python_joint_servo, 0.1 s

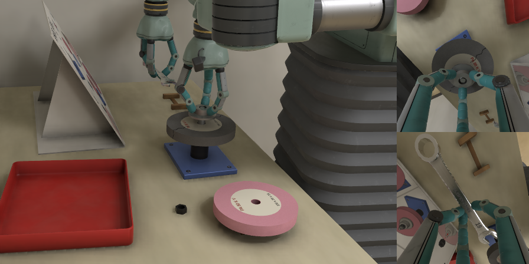R joints 87 50 -91 104 -126 105 71, 488 -272 123, 0 0 -100, -64 77 0, 9, tips 0 -5 145, 24 12 146, -5 3 145. L joints 87 14 -92 111 -128 108 72, 406 -4 130, 0 0 -100, 99 17 0, 30, tips 0 22 146, 21 -11 146, -20 -12 146. Torso joints 430. Base. Camera 590 954 493, -17 -90 -40, -99 16 6
right.servo_j([1.514, 0.873, -1.593, 1.821, -2.208, 1.841, 1.247])
right.gripper.move(0.009)
right.move_thumb(0.000, -0.005, 0.145)
right.move_index(0.024, 0.012, 0.146)
right.move_middle(-0.005, 0.003, 0.145)
left.servo_j([1.522, 0.247, -1.598, 1.932, -2.239, 1.884, 1.250])
left.gripper.move(0.030)
left.move_thumb(0.000, 0.022, 0.146)
left.move_index(0.021, -0.011, 0.146)
left.move_middle(-0.020, -0.012, 0.146)
torso.move(0.430)
base.move(0.000, 0.000, 0.000)

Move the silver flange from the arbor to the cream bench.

right.servo_j([1.515, 0.872, -1.593, 1.820, -2.207, 1.842, 1.246])
right.gripper.move(0.015)
right.move_thumb(0.000, 0.015, 0.131)
right.move_index(-0.005, -0.003, 0.128)
right.move_middle(0.022, -0.013, 0.122)
left.servo_j([1.586, 0.272, -1.564, 1.932, -2.180, 1.920, 1.206])
left.gripper.move(0.015)
left.move_thumb(0.000, 0.008, 0.140)
left.move_index(0.005, -0.004, 0.138)
left.move_middle(-0.005, -0.002, 0.138)
